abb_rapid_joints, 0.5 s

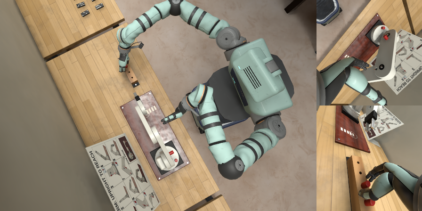R joints 71 76 -52 79 127 -68 -17, 624 -339 857, 0 0 -100, 66 75 0, 32, tips 13 17 104, 18 62 105, 4 62 105. L joints 131 44 -80 115 109 -121 -34, 538 35 1095, 99 15 0, 0 -1 100, 81, tips 13 11 103, 18 -89 104, 3 -90 105. Torso joints 142. Base. Camera 591 94 2055, -5 -14 -99, -94 34 0
T_ROB_R: MoveAbsJ [71.3,75.9,-51.9,78.6,127.1,-68.4,-17.5], vmax, fine, tool0;
T_ROB_R: g_MoveTo 32.4;
T_ROB_R: Set_thumb [13.2,16.7,104.3];
T_ROB_R: Set_index [17.9,61.8,105.1];
T_ROB_R: Set_middle [3.8,61.7,105.3];
T_ROB_L: MoveAbsJ [130.8,44.4,-80.2,114.8,109.0,-120.7,-33.9], vmax, fine, tool0;
T_ROB_L: g_MoveTo 80.6;
T_ROB_L: Set_thumb [12.9,11.1,103.1];
T_ROB_L: Set_index [17.9,-89.4,104.1];
T_ROB_L: Set_middle [3.3,-89.6,105.5];
Set_torso [141.6];
Set_base [0.0,0.0,0.0];

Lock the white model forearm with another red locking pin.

T_ROB_R: MoveAbsJ [71.4,76.1,-51.8,78.8,127.2,-68.4,-17.4], vmax, fine, tool0;
T_ROB_R: g_MoveTo 32.7;
T_ROB_R: Set_thumb [13.2,16.5,104.3];
T_ROB_R: Set_index [17.9,61.2,105.1];
T_ROB_R: Set_middle [3.8,61.9,105.4];
T_ROB_L: MoveAbsJ [126.9,54.2,-70.9,121.3,104.1,-114.1,-31.0], vmax, fine, tool0;
T_ROB_L: Set_thumb [13.0,11.1,103.2];
T_ROB_L: Set_index [17.6,-88.7,104.3];
T_ROB_L: Set_middle [3.4,-89.8,105.4];
Set_torso [140.7];
Set_base [0.0,0.2,0.0];
